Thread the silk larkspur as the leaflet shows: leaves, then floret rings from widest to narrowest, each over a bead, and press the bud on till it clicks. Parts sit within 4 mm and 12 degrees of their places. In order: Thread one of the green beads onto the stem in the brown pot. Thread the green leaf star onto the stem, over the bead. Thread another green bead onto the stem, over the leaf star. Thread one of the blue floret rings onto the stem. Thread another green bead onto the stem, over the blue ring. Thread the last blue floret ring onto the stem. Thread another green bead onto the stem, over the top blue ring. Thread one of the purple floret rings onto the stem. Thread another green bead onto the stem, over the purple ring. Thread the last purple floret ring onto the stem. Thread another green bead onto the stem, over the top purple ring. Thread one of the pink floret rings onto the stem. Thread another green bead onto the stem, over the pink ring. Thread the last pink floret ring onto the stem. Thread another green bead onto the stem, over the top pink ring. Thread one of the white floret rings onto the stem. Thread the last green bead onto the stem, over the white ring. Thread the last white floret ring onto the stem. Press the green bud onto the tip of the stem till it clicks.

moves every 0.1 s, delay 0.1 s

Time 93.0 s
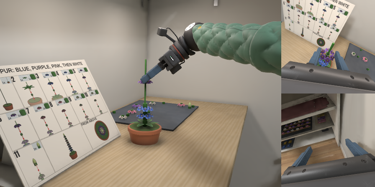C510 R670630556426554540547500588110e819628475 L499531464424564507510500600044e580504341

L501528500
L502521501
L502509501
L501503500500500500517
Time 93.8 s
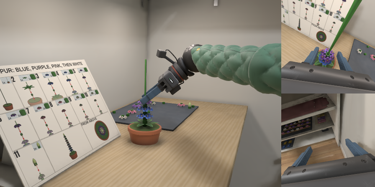C510 R670630556426554540547500588110e819628475 L499545464424564507510500600061e580510341

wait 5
L512498499
L523498499
L534498504500501500500e502499496
L538500512500502500500e499499502
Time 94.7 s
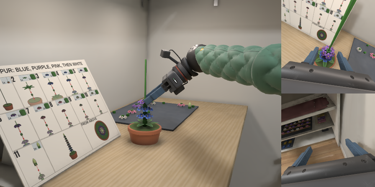C510 R670630556426554540547500588110e819628475 L504545464424564507510500600061e581510339

Re496503499 L532503527500504500500e493500515
L520506539500505500466e487504527
L510504539500504500500e486504531
L505503532500503500500e489501525
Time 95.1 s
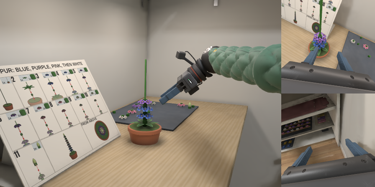C510 R670630556426554540547500588110e818628474 L516547474424564511515500599059e578510344

L502503532500504500500
L499503539500505500500
L496505548500505500500
L494507552500506500500
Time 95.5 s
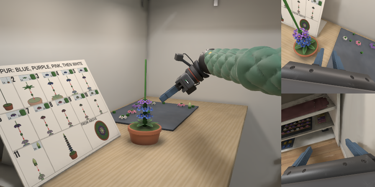C510 R670630556426554540547500588110e818628474 L516549489425564516520500598027e573510356

L493507554500506500500
L493506553500506501500e489503545
L493505551500506501500
L493504546501506500500
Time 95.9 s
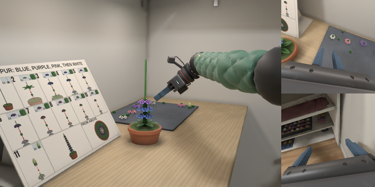C510 R670630556426554540547500588110e818628474 L513552512427565521528500596027e568512375

L494504536501505500500
L495503529500504501500
L495504532500504501500
L494507541500505500500
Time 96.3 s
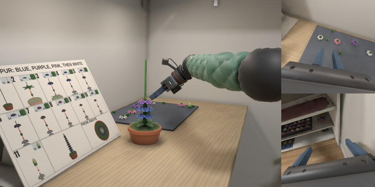C510 R670630556426554540547500588110e818628474 L509555528428564527535500594027e566513389

L492513545500505500500
L493518542500504500500
L496519529501503500500
L498515514
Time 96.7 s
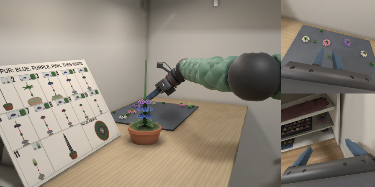C510 R670630556426554540547500588110e818628474 L506561546430565531541500591027e565517405

L500508504
L501502501500500501500
hold
hold
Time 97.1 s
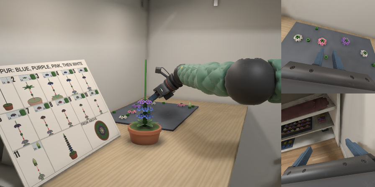C510 R670630556426554540547500588110e819628474 L505565550430564533542500591027e565519408

hold
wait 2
L501499499
hold
hold
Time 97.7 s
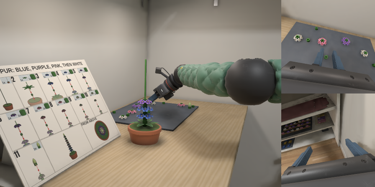C510 R670630556426554540547500588110e819628474 L505566549430564532542500591027e565520408

hold
L501507501e500501506
L500516501e501508505
L500519501e501512506
L501517501
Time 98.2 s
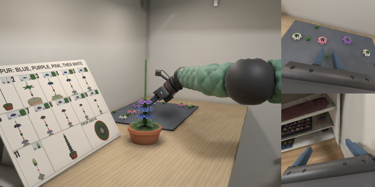C510 R670630556426554540547500588110e818628474 L505570550430564532542500591027e565521409

L502511501
L502503500
hold
hold
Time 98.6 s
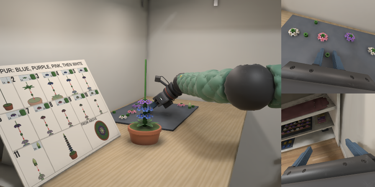C510 R670630556426554540547500588110e818628474 L505575550430564532542500591027e566523409

L501499500500500500482
hold
hold
hold
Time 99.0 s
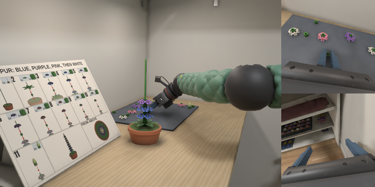C510 R670630556426554540547500588110e818628474 L505575550430564532542500591013e566523409

L501496500
L501488500
L501477500
L502464496500499500500
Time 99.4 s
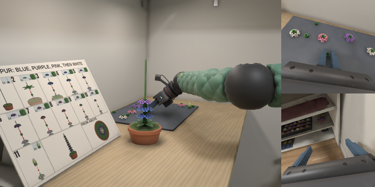C510 R670630556426554540547500588110e818628474 L505572550430564532542500591013e565523409

L503454489500497500500
L504453477500495500500
L506459467499495500500
L507465459499495500500
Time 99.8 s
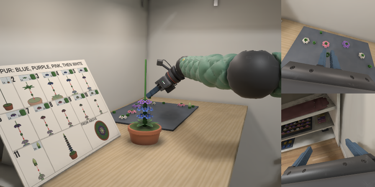C510 R670630556426554540547500588110e819628474 L506555543429564529538500593013e565515404

L507467455500495500500e501484465
Re497502502 L507470454500494500500e503485463
L507470455500494500500
L508473455499495499500
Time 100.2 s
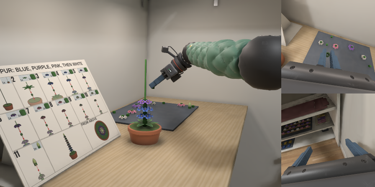C510 R670630556426554540547500588110e819626474 L509542524427564524530500595013e566507388

L507467454500495500500
L508470453500494500500
L508471454500494500500
L508469453499495500500
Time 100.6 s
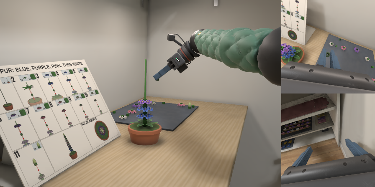C510 R670630556426554540547500588110e819628474 L512530504425564518523500597013e569503372

L508470454499495500500e511488467
L508470454500494500500e512489467
L507470455500494499500e513491466
L504470453500495499500e514493467
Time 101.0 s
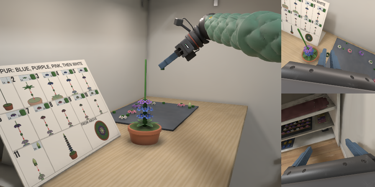C510 R670630556426554540547500588110e819628474 L515518484424564512516500599013e574498356

L500470454500495500500e514495469
L491473459e513495474
L482478468499498500500
L478487482
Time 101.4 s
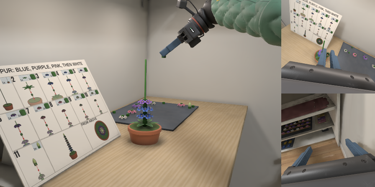C510 R670630556426554540547500588110e819628475 L513506466424564508510500599013e580495342

L480494495
L489498502
hold
L502497500
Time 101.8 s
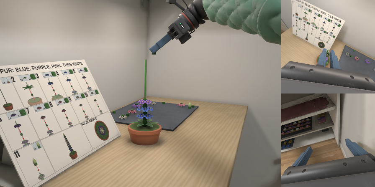C510 R670630556426554540547500588110e819628475 L506505463424565507509500600013e581495341

hold
hold
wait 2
L502498502
hold
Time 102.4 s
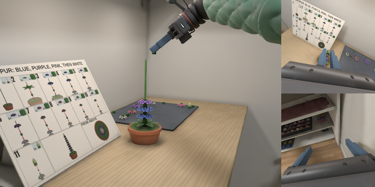C510 R670630556426554540547500588110e819628475 L506505463424564507509500600013e581495341

hold
hold
L495499501
L488499502
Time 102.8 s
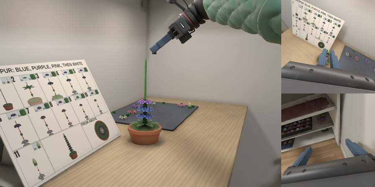C510 R670630556426554540547500588110e819628475 L506505463424564507509500600013e581495341

L485501503
L487503503
L493506502
L499507500
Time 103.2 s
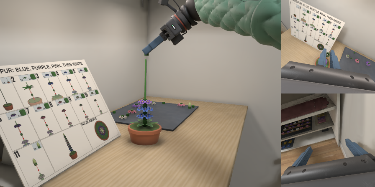C510 R670630556426554540547500588110e819628475 L500506464424565507509500600013e580495344

L502507500
L502508500
L501512501
L501517501
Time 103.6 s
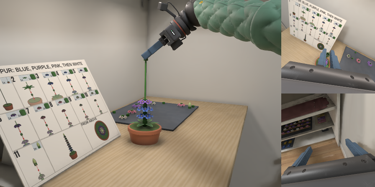C510 R670630556426554540547500588110e819628474 L500510464424564507509500600013e580497343

L502525500e500507499
L502532500
L501535500
L501536501
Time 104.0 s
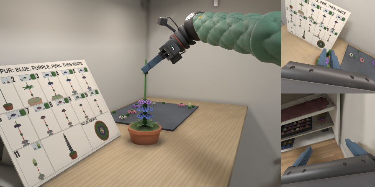C510 R670630556426554540547500588110e819628475 L499523464424564507509500600013e580500342

L502534500
L502532500
L501525500
L501516500
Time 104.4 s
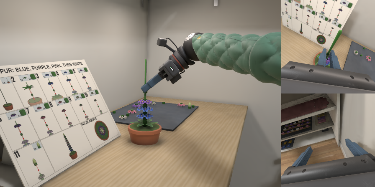C510 R670630556426554540547500588110e819628475 L499538464424564507509500600013e580506341

L502508500
L502503501500500500515
hold
hold
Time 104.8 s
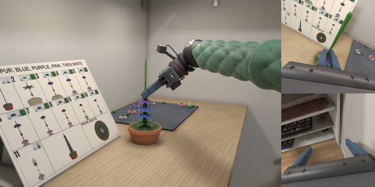C510 R670630556426554540547500588110e819628475 L500541464424564507509500600013e580509341

L501499500
hold
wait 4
L501497500
hold
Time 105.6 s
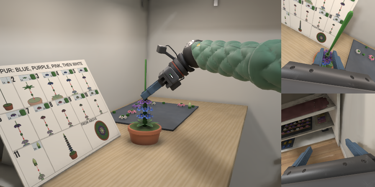C510 R670630556426554540547500588110e819628475 L499542464424565507509500600028e580509341

hold
hold
L512498499
L523498499e503499494
L532499503e502499496
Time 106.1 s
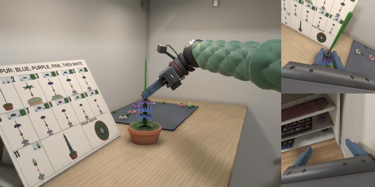C510 R670630556426554540547500588110e819628475 L500541464424565507509500600028e580509340

L533500512e498500503
L522503529e489500522
L508505545
L497506555
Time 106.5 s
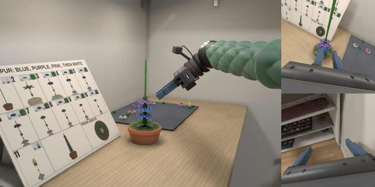C510 R671630556426554540547500588110e819628475 L513542469424564507510500600028e579508343

L492506555500500500534
L491506554
L491506553500502501500
L491505554500504501500e488504549
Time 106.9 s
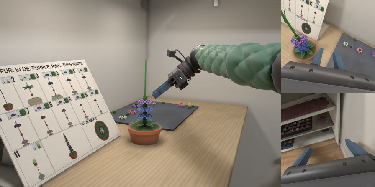C510 R670630556426554540547500588110e818628474 L509546492424565507509500600044e570509364

Re497501501 L490505554501506500500e491502546
L490505554501508500500
L490507554500508501500
L491504553500508501500
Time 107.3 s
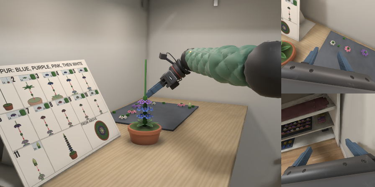C510 R670630556426554540547500588110e819628474 L505550515425565513517500598062e566510384

L491505554500508501500
L490506555500508500500
L490506554501508500500
L491505553501508501500e503506546
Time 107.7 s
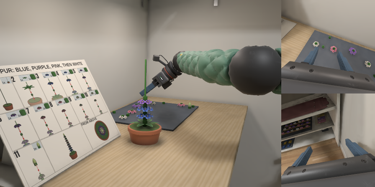C510 R670630556426554540547500588110e819628474 L500552539427565521528500596062e565512404

Re497502502 L491505554500508501500e505504549
L490506554500508501500
L490510552500508501500
L491512550501508501500
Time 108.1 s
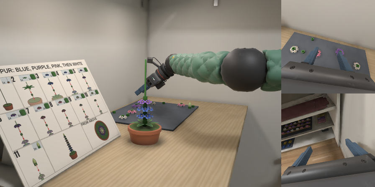C510 R670630556426554540547500588110e819628474 L495556561429565529538500592062e567514424

L493516542501507500500
L495518529500505500500
L497514514
L499508504
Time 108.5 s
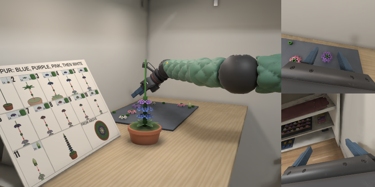C510 R670630556426554540547500588110e819628474 L492563579433565536547500588062e571519441

hold
hold
hold
hold
hold
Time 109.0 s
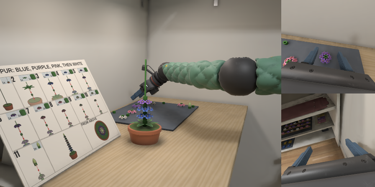C510 R670630556426554540547500588110e819628474 L491566581433564536547500588062e571520442

L500499498
hold
hold
hold
L500507499
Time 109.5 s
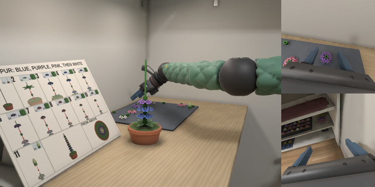C510 R670630556426554540547500588110e819628474 L491566580433564536547500588062e571521442

L500516499
L501520500
L501516500
L501510499
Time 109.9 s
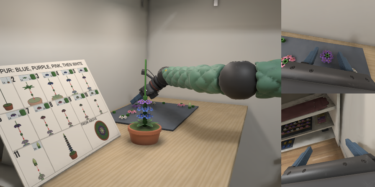C510 R670630556426554540547500588110e819628474 L491572580433564536547500588062e572524443

L501504499501500500500
hold
hold
L500498500500500500479
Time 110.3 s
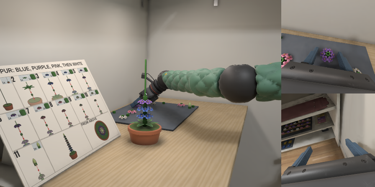C510 R670630556426554540547500588110e819628474 L491575580433564537547500588062e572526443

hold
L501498499
hold
L501496499
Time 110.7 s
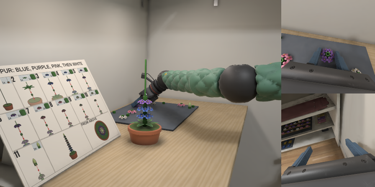C510 R670630556426554540547500588110e819628474 L491575580433564537547500588044e572526443

L501488500
L501478499e500488502
L502466495
L504457488
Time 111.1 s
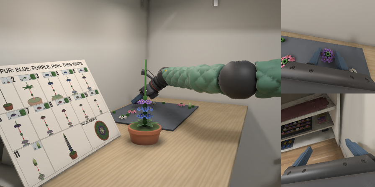C510 R670630556426554540547500588110e819628474 L491569580433564537547500588045e571523442

L507457476
L510464465
L512469457
L513474454
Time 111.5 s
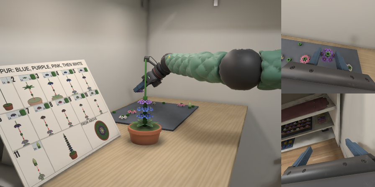C510 R670630556426554540547500588110e819628474 L494553569432564537547500588045e568514431

L513477454
L513479454
L514478452
L514478452e500488453
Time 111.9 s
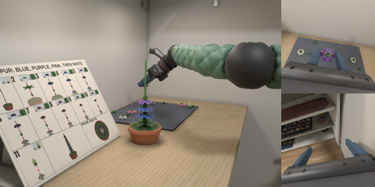C510 R670630556426554540547500588110e819628474 L499545552432564537548500588045e565510409

Re497501501 L514478453500497500500
L513478453499494500500e503491461
Re498497501 L514476453499493500500e503493464
L514481454499492499500e504496467
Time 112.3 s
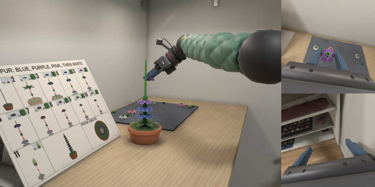C510 R670630556426554540547500588110e818628474 L505534529430564533543500590045e566504389

L513477454500492500500e506490465
L514478453500492500500
L514477452500492500500
L513477453499492500500
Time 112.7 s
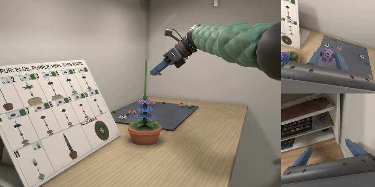C510 R670630556426554540547500588110e819628474 L511526509427564525532499595045e569501373

L513478454499492500500
L514478454500492499500
L514478453500492499500
L513477453500492500500
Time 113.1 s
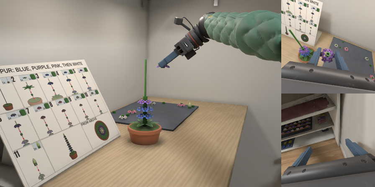C510 R670630556426554540547500588110e819628475 L516517489425564517522499598045e573498358

L510477452499492500500e514493468
L506477453499492500500e514493470
L496480459e513497474
L485484468500497500500e510501480
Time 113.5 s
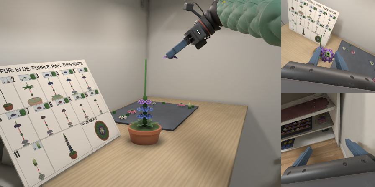C510 R670630556426554540547500588110e819628475 L520508469423564509511500599045e579495344

L481491483e505501490
L483496495
L490498501
hold
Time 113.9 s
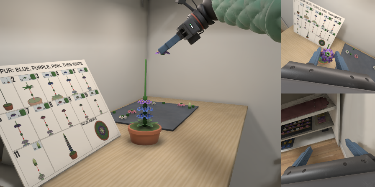C510 R670630556426554540547500588110e818628475 L512505462424564507509500600045e582494339

hold
hold
hold
hold
L502498502
